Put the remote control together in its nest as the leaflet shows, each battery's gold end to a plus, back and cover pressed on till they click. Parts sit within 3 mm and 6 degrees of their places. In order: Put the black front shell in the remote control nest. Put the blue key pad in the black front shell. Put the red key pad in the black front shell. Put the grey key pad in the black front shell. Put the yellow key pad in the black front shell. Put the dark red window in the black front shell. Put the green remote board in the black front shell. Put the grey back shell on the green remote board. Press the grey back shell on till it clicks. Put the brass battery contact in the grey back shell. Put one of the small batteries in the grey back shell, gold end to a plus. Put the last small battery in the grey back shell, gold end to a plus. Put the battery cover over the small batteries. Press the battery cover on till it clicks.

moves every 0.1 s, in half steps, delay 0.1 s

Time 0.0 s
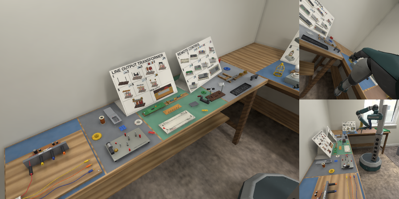C538 R702672461498588547506453588096t515488623i521606624m504606625e707576473

hold
R496490513499498499500
R488476528494494497500
R480462545490488493500
R472450558487484490500
R465442565485482490500
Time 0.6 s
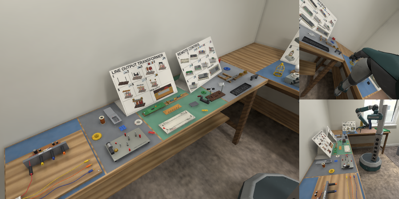C538 R699665469499591542498458591096t515488623i521606624m504606625e703559475

R460436570485480490500
R452434574486480489500
R447434574486478489500
R444434571485478487500
R443432570485480487500
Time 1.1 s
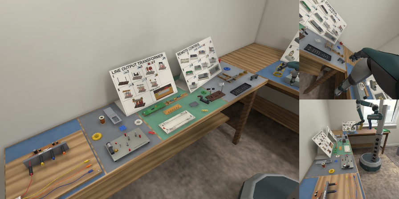C538 R688650486502595531479470593096t515488623i521606624m504606625e695527469

R440434567486480489500
R438436566486480489500
R436438563485480487500
R434440559485480487500
R434440556487480487500
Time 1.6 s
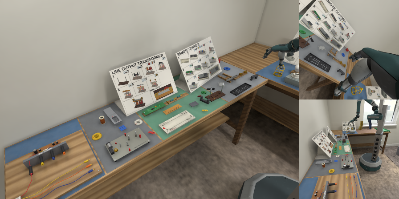C538 R673634502508598519459486590096t515488623i521606624m504606625e689501453

R431438556489480489500
R434442550489482489500
R440446545490484490500
R459462529493488493500
R479482512
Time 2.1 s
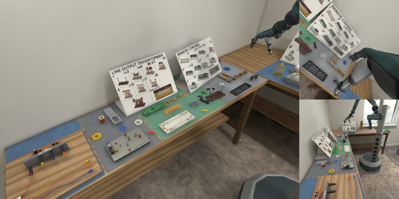C538 R658619515515598511444499583096t515488623i521606624m504606625e686493444

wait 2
R500500500
Rm500498500
Ri498500500m500481499
Ri496500500m500456486
Ri495500500m501446462
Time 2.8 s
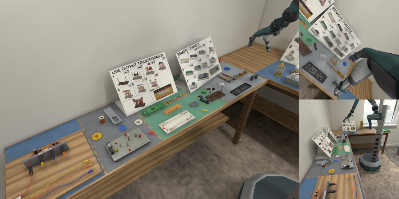C538 R657618516516598511443500582096t515488623i521606624m504600625e685493443

Rm502460457
Ri498500500m502484470
Rm501496488
Rm500499494
Rm500500495
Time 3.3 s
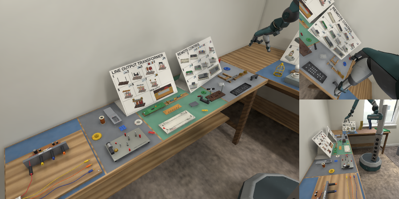C538 R657618516516598511443500582072t515488623i516605624m506544579e685493443

R500504500
R500510500e500510500
R500520500e501522499
R500532500e500532497
R500540500e500540500
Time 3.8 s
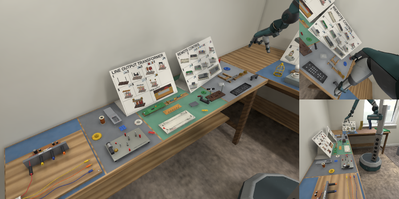C538 R657621516516598511443500582072t515488623i515606624m506544574e685495443

R500550500e499546504
R500552500e497548506
R500550500e499546504
R500544500e499544501
R501540499e501542499
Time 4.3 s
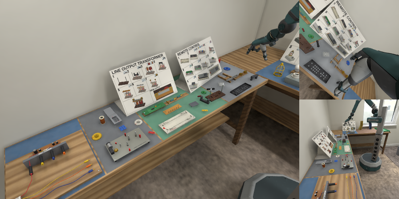C538 R657633516516598511443500582072t515488623i515606624m506544574e685507444

R500540500e501542499
R500544500e500544500
R500542500e500544500
R500542500e500542500
R500542500e500542500
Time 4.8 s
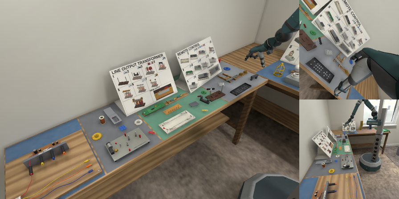C538 R657644516516598511443500582072t515488623i515606624m506544574e685518444

R500544500e500544500
R500544500e500544500
R501544499e500544500
R501542499e500542500
R500542500e500542500
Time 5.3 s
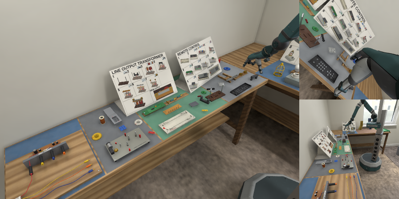C538 R657655516516598511443500582072t515488623i515606624m506544574e685529444

R500540500e501542499
R500542500e501544499
R500544500e500544500
R500542500e500544500
R500538500e500540497
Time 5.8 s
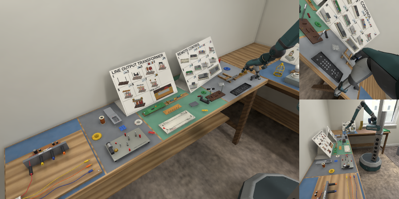C538 R657666516516598511443500582072t515488623i515606624m506544574e685540444

R500530500e503536492
R500520500e503524494
hold
hold
hold
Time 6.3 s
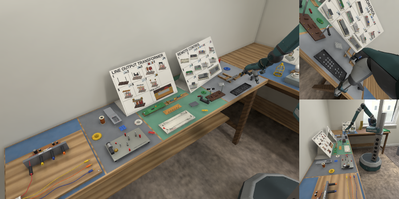C538 R657673516516598511443500582072t515488623i515606624m506544574e685548443

hold
hold
R493520507t500504501i500496501
R484538513500498500500t500512502i500489502
R477550520499498501500t500512501i500487501
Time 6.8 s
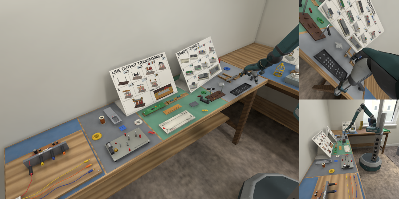C538 R656676517516598511443500582068t515490624i516602625m506544574e685548444

R477552520t500506501i500495501
R480548514t500511501i500489501m500500498
R486540505t500503500i500496500m500499500
R493522501t500500499i500499499
R497508500t500499499i500502499m500500501
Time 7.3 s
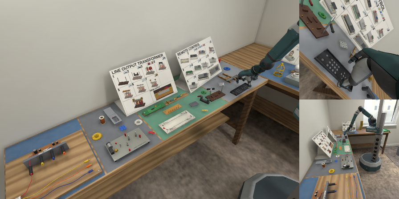C538 R651687520515598510442501582046t515504625i516588626m506543574e680558452

Rt500501500i500498500
Rt500513500i500486500m500500498
Rt500503500i500496500m500500499
Rt500498500i500505500m500500501
Rm500500501
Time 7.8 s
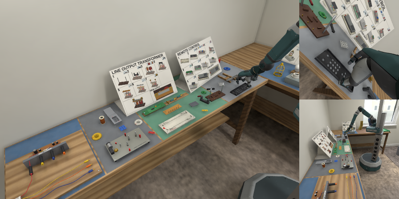C538 R651688520515598510442500582039t515509625i516582626m506543573e680559452

hold
hold
hold
R497512497500500500500
R493524496
R493528496
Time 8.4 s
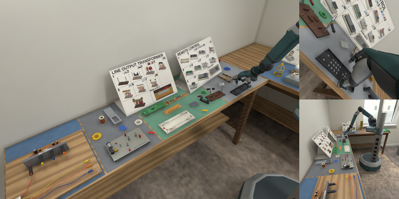C538 R650689520515598510442500582047t515504625i515589626m506543574e680560453

R496524496500500500500
R500520497
R500516500
hold
hold
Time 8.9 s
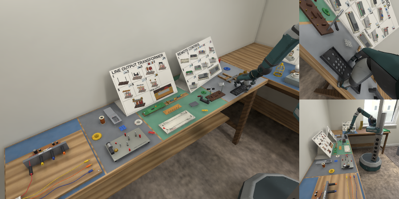C538 R650695520514598510442500582047t515504625i515589626m506543574e678564455

hold
Rt500502500i500497500
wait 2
Rt500502500i500497500
Ri500497500
Rt500497500i500497500
Ri500496500
hold
Rt500498500i500496500
R501502499t500498500i500496500
Rt500498500i500496500
